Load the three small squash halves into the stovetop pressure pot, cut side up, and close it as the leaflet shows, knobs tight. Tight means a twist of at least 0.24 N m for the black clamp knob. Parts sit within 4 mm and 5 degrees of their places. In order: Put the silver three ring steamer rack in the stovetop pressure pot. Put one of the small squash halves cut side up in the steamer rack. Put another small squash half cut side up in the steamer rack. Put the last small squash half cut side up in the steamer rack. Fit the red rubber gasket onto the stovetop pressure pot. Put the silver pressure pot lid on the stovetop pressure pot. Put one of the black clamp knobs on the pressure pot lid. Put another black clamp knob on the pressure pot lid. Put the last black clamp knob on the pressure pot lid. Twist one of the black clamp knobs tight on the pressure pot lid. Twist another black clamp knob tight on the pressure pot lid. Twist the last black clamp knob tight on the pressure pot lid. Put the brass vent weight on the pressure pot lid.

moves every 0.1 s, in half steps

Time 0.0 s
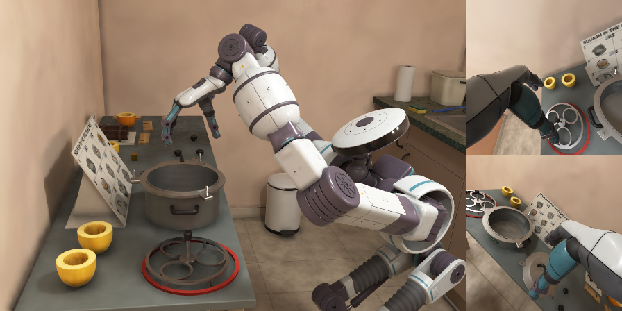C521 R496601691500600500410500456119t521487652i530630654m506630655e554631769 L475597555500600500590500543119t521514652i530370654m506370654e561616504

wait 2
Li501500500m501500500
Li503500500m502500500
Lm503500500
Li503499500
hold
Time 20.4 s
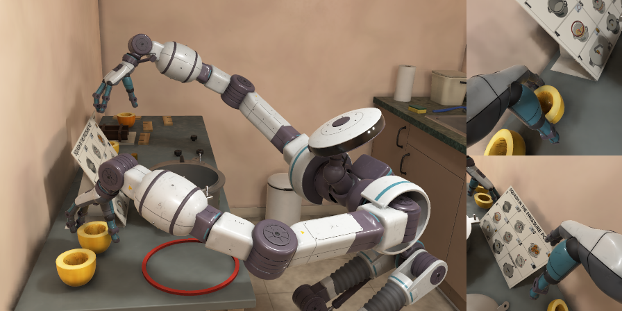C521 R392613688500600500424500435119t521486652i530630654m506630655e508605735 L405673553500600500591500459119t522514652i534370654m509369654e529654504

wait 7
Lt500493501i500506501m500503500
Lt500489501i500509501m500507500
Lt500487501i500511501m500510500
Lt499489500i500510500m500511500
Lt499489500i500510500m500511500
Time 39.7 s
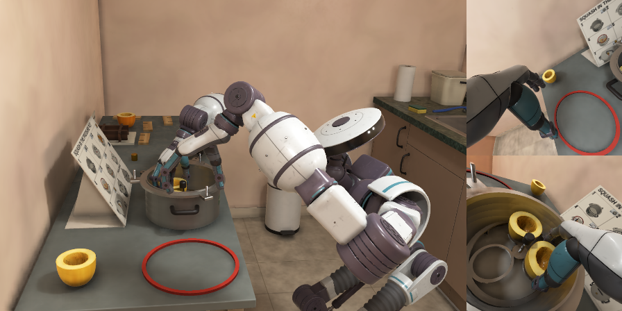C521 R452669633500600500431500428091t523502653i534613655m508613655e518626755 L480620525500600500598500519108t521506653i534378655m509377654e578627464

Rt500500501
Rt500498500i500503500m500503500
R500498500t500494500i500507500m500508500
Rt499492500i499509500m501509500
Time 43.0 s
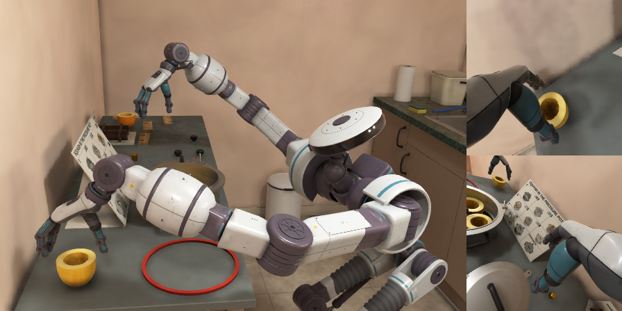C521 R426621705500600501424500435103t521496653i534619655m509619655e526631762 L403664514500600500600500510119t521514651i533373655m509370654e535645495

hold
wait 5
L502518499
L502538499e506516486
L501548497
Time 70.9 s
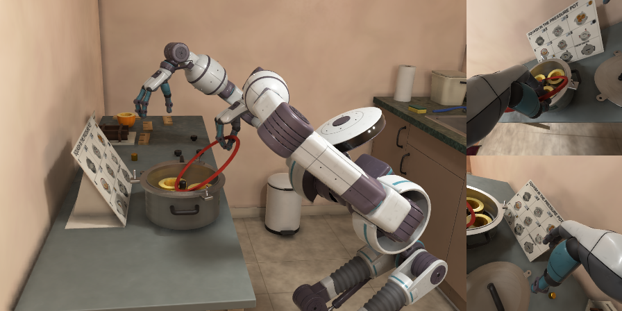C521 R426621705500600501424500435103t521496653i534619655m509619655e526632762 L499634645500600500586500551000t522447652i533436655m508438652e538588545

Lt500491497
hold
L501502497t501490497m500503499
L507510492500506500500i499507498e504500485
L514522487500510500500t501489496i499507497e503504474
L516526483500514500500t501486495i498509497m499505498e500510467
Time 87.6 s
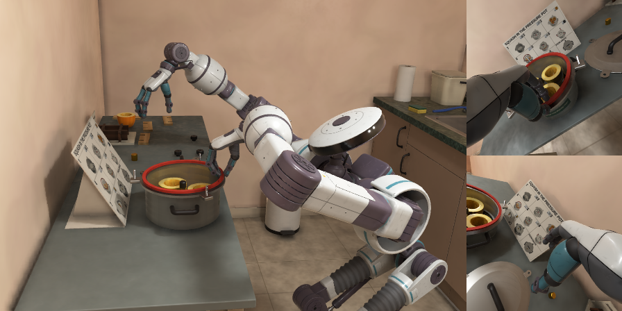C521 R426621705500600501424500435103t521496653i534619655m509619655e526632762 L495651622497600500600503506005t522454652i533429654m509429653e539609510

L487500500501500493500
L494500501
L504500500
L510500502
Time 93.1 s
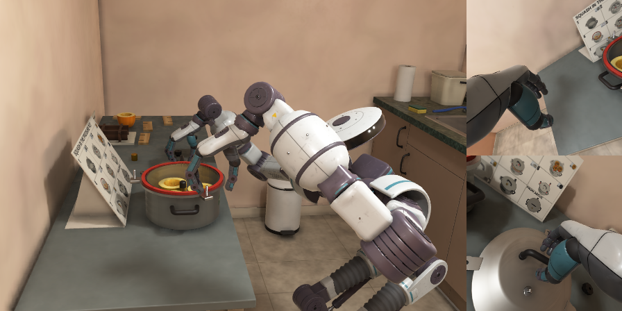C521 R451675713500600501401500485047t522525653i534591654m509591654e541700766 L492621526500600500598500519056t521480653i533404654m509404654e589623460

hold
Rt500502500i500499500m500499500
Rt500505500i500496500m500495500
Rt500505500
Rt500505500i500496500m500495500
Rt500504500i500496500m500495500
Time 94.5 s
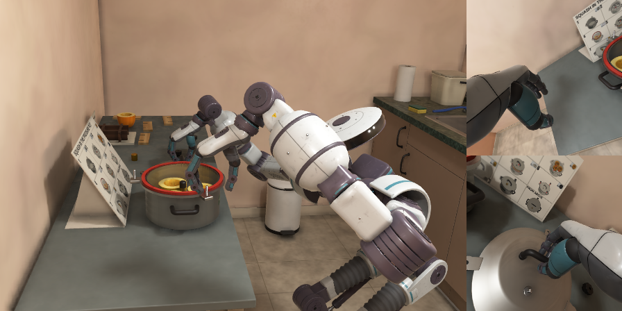C521 R451675713500600501401500485018t521539653i534578654m509575655e541700766 L492621526500600500598500519056t521480653i533404654m509404654e589623460

Rt500502500i500495500m500501500
Rt500500499i500495500m500501499
Ri500495500
Rt501509498i500498499m500494498
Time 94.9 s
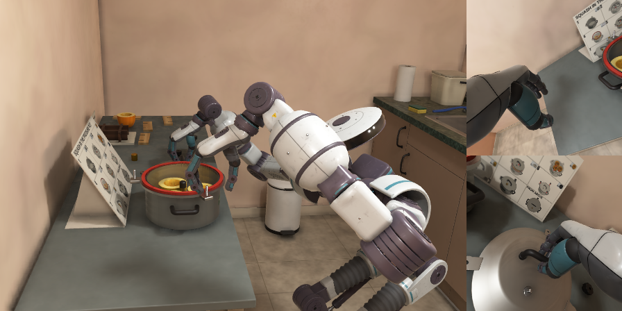C521 R451675713500600501401500485015t521539653i534574655m509575654e541700766 L492621526500600500598500519056t521480653i533404654m509404654e589623460

Rt502522494i498492497m499489496
R502498499t503533488i497487494m499484493 L500500500
R499490498t504534486i497485494m498484493
R499476498m498483493
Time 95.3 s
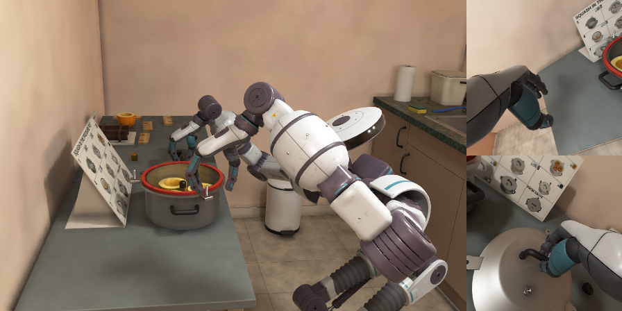C521 R451675713500600501401500485011t521543653i533573654m510574654e541700766 L492621526500600500598500519056t521480653i533404654m509404654e589623460

R502450499
R504424498m499483492
R504400498
R500394500
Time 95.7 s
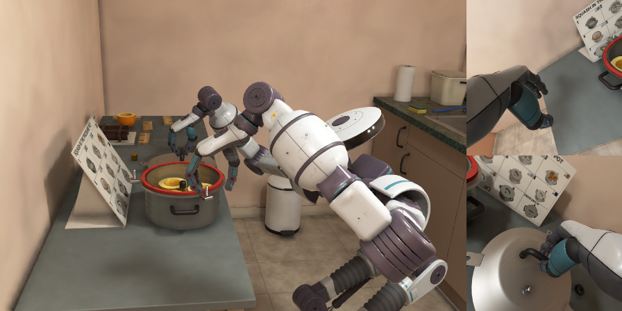C521 R451663713500600501401500485010t522543653i533574654m509573655e536691767 L492621526500600500598500519056t521480653i533404654m509404654e589623460

R498396501
R498400501
R499400498
R501402493
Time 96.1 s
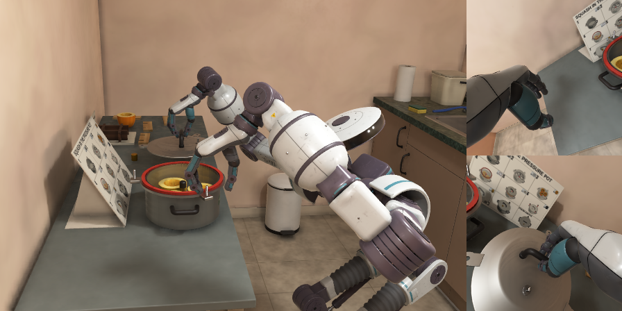C521 R450643713500600501401500485010t522543653i533574654m509573655e531674768 L492621526500600500598500519056t521480653i533404654m509404654e589623460

R505408478t503532487i498484494
R508416461
R510440438
R513466421
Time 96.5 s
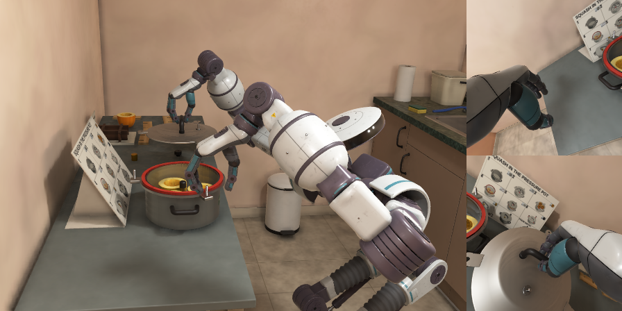C521 R452628705500600501401500485010t522543653i533574654m509573655e528656767 L492621526500600500598500519056t521480653i533404654m509404654e589623460

R512484410
R510490409
R510494409
R509494413
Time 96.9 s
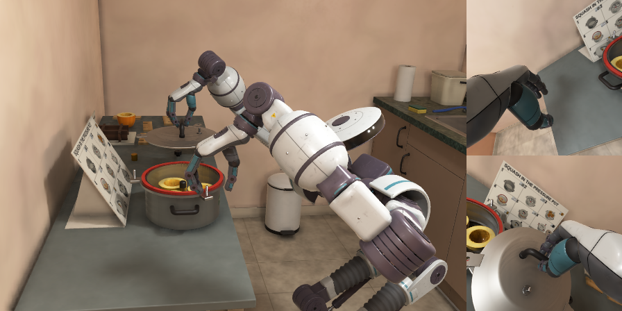C521 R454627689500600501401500485010t522543653i533574654m509573655e526645765 L492621526500600500598500519056t521480653i533404654m509404654e589623460

R510492411
R508490410e483442479
R509490407e481438474
R510492409
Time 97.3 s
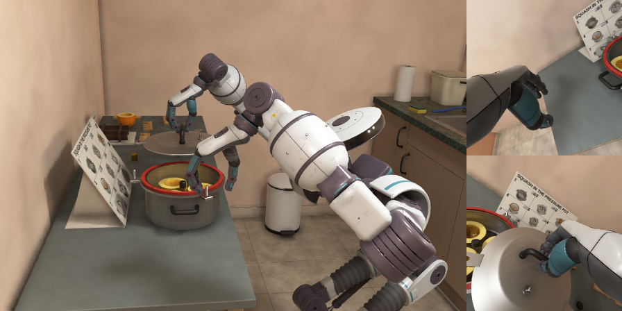C521 R456627667500600501401500485010t522543653i533574654m509573655e523632760 L492621526500600500598500519056t521480653i533404654m509404654e589623460

R510492411
R509492413t502531487m499483491
R507490412
R508490410
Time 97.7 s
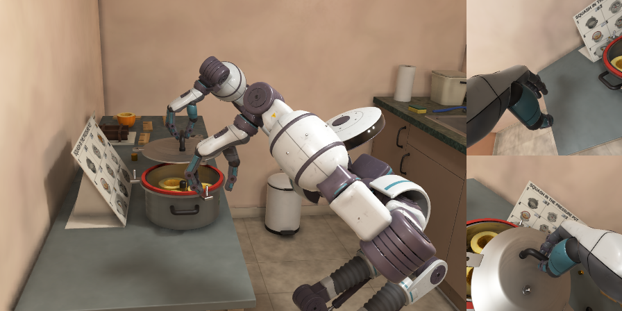C521 R458627649500600501401500485010t522543653i533574654m509573655e519617753 L492621526500600500598500519056t521480653i533404654m509404654e589623460

R510492409
R510492411e478442449
R510492411
R510494415
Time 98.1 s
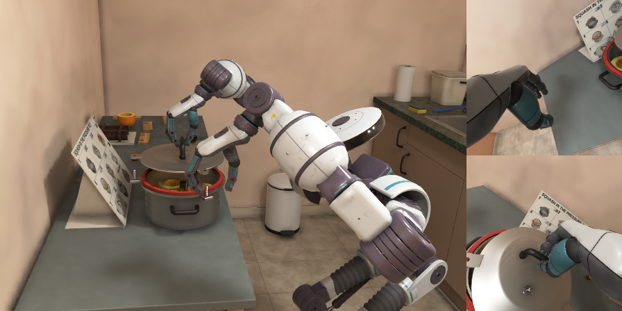C521 R460627630500600501401501485010t522543653i533573654m510573655e515604741 L492621526500600500598500519056t521480653i533404654m509404654e589623460

R509504436
R506514462498502501500
R502510486
hold
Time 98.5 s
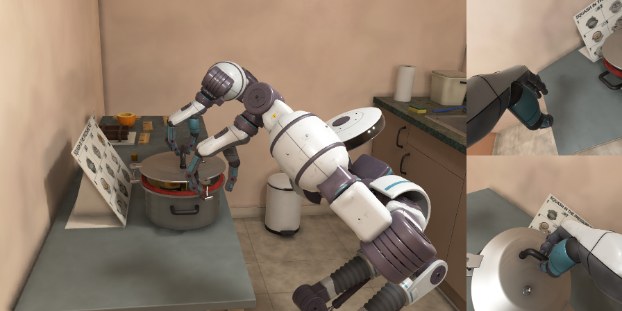C521 R462631619500600501401500486010t522543653i533573654m510573655e513598734 L492621526500600500598500519056t521480653i533404654m509404654e589623460

hold
hold
hold
hold
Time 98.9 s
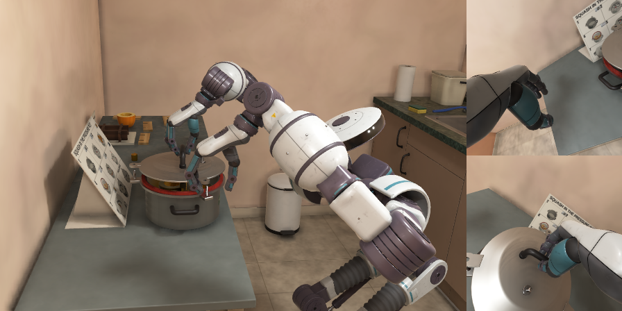C521 R462631620500600501401500486010t522543653i533573654m510573655e513598735 L492621526500600500598500519056t521480653i533404654m509404654e589623460

hold
hold
hold
hold
R504490500
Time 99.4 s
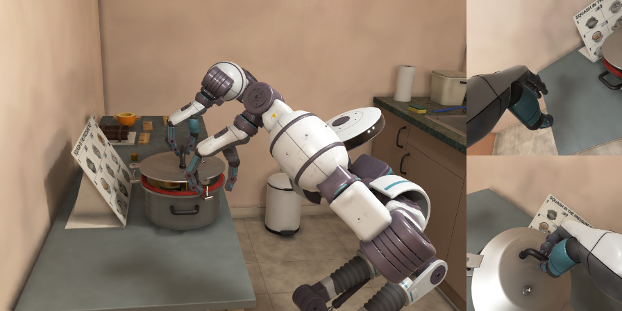C521 R462631620500600501401500486010t522543653i533573654m510573655e513598735 L492621526500600500598500519056t521480653i533404654m509404654e589623460

hold
hold
hold
R500492500500498500500
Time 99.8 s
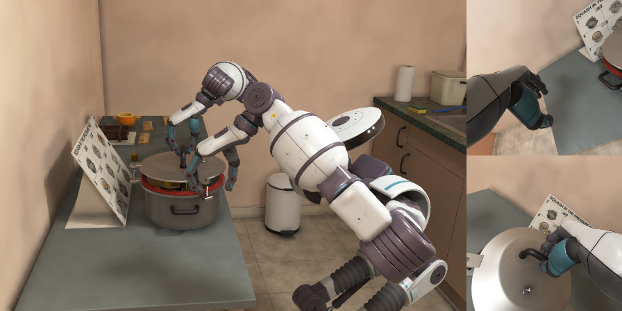C521 R462630620500600501401500486010t522543653i533573654m510573655e513598735 L492621526500600500598500519056t521480653i533404654m509404654e589623460

R500494500500496500500
R503496501500494500500
hold
R504492500498498501500
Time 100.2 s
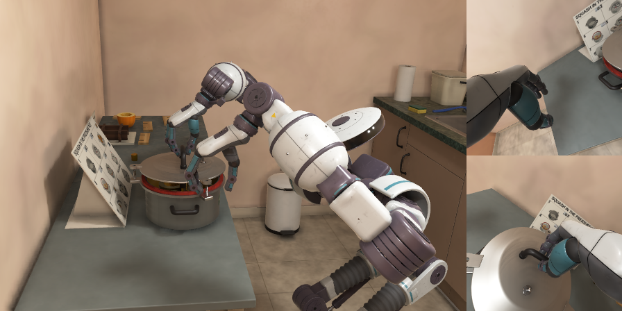C521 R462631620500600501402500483010t522543653i533573654m510573655e513599735 L492621526500600500598500519056t521480653i533404654m509404654e589623460

hold
hold
hold
hold
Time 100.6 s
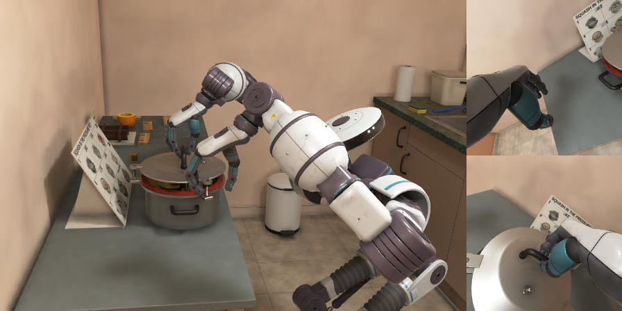C521 R462631620500600500402500482010t522543653i533573654m510573655e513599736 L492621526500600500598500519056t521480653i533404654m509404654e589623460

R502494499t501531487i498485494m498482490
R501496502
R501498502
R501500502
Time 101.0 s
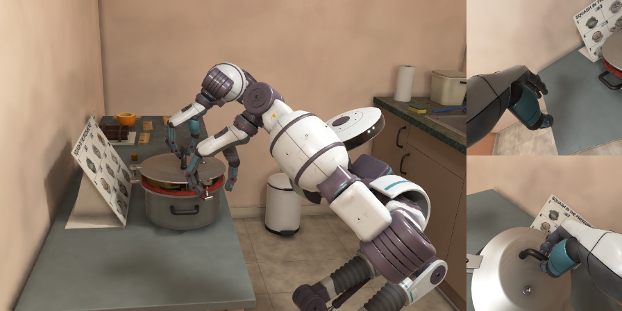C521 R462632620500600500402500482010t522543653i534573654m510573654e513600736 L492621526500600500598500519056t521480653i533404654m509404654e589623460

R502500499
R502498499
R502498499
R501498502
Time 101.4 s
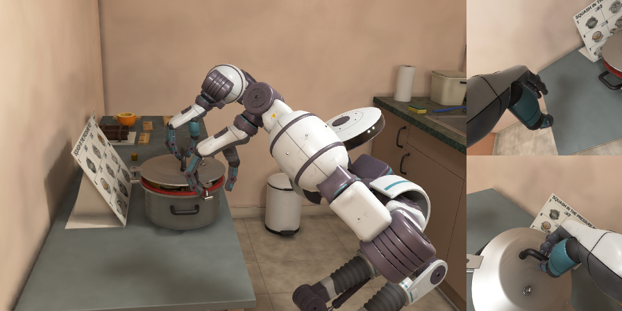C521 R462633620500600500402500482010t522543653i534573654m510573654e513600736 L492621526500600500598500519056t521480653i533404654m509404654e589623460

R501500502
R503500501500498500500
R502502499
R502502499
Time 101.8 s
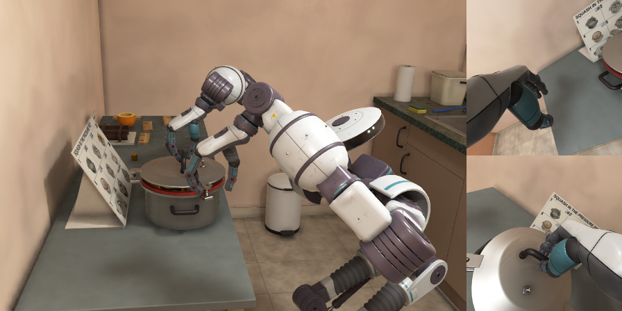C521 R462635620500600501402500482010t522543653i534573654m510573654e512601737 L492621526500600500598500519056t521480653i533404654m509404654e589623460

R502502499
R503502501
R501502502
R501504502
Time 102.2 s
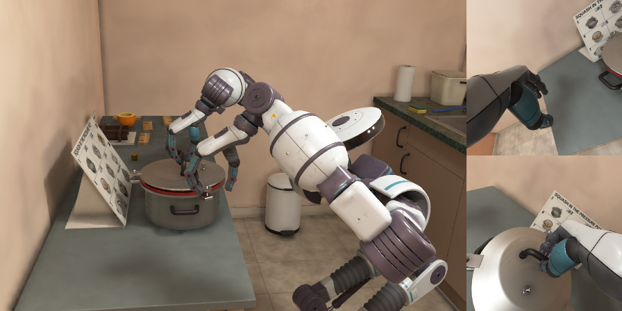C521 R462638620500600501402500482010t522543653i534573654m510573654e512602737 L492621526500600500598500519056t521480653i533404654m509404654e589623460

R500504500
R502502499
R503500501
R503496501
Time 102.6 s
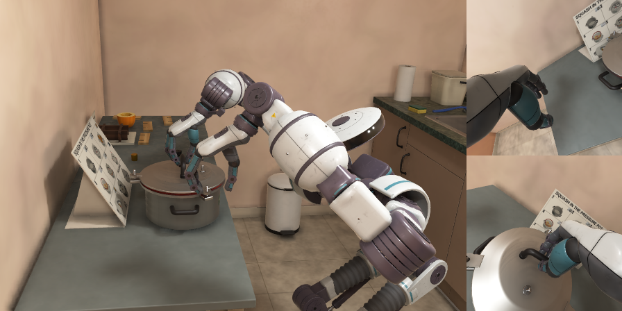C521 R462640620500600500402500482010t522543653i534573654m510573654e512603737 L492621526500600500598500519056t521480653i533404654m509404654e589623460

hold
R502492499
hold
R503492501
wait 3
R502500499t500516495i498493497m499491495
Rt500501500i500499500m500499500
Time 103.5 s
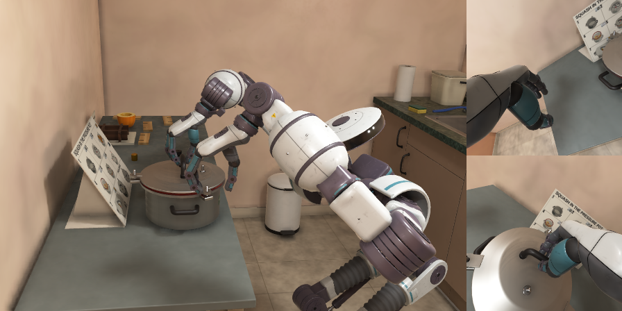C521 R462640620500600500402500482010t522543653i534573654m510573654e512603737 L492621526500600500598500519056t521480653i533404654m509404654e589623460

Rt500499500i500501500m500501500
hold
R502498499t500500499i500501500m500500499
R502496499t500499500m500501500
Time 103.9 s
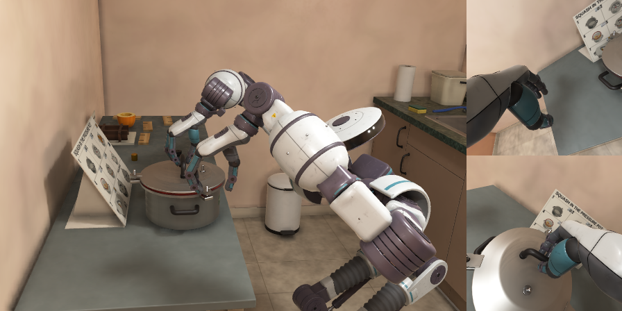C521 R462640620500600500402500482015t522540653i534576655m510575654e512602737 L492621526500600500598500519056t521480653i533404654m509404654e589623460

Rt500495500i500505500m500505500
Rt500491500i500509500m499509500
Rt500489500i499513500m499512500
Ri500508500m499509500
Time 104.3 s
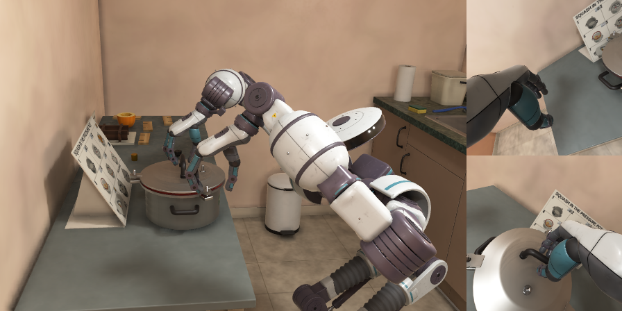C521 R462639620500600500402500481035t522531653i534586655m509585655e512602737 L492621526500600500598500519056t521480653i533404654m509404654e589623460

Ri500503500m500504500
Rt500499500
R500502500
R498502501
hold
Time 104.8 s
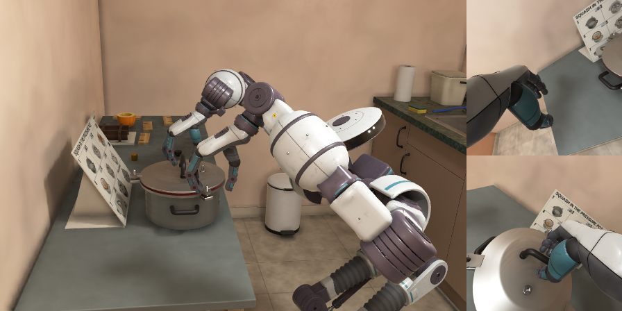C521 R462639620500600500402500481039t522529653i534587655m509587654e512602737 L492621526500600500598500519056t521480653i533404654m509404654e589623460

hold
hold
R502476499
R500454504t500498500i500502500m500501500
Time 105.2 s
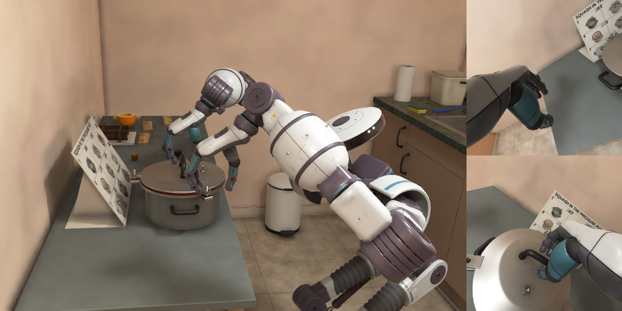C521 R462636620500600500402500481038t522529653i534587655m509587654e512602737 L492621526500600500598500519056t521480653i533404654m509404654e589623460

R498440528t500495500i500505500m500505500
R494442556500498500500t500491500i500508500m500508500
R491466587500496500500t500491500i500508500m500509500
R488496604500494500500t500494500e519580566
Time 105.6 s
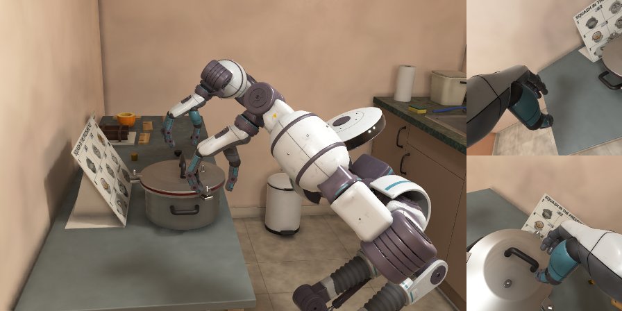C521 R460627633500600500402500479055t521520653i534596655m509596655e517605743 L492621526500600500598500519056t521480653i533404654m509404654e589623460

R486518609500494500500
R484524605502494499500
R487528602502494499500
R489530601502496499500
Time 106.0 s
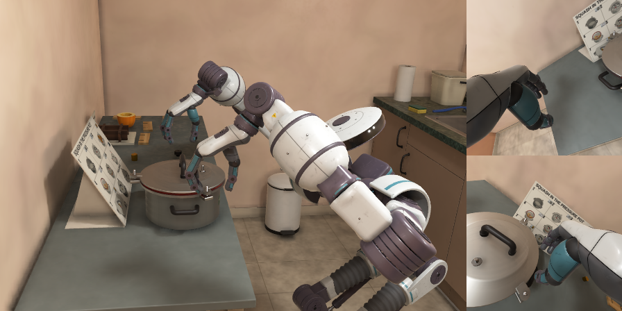C521 R457632656500600500403500475058t521519653i534597655m509598655e521626757 L492621526500600500598500519056t521480653i533404654m509404654e589623460

R487532602502496499500
R485530603502494499500
R485530603502494499500
R485532603502496499500
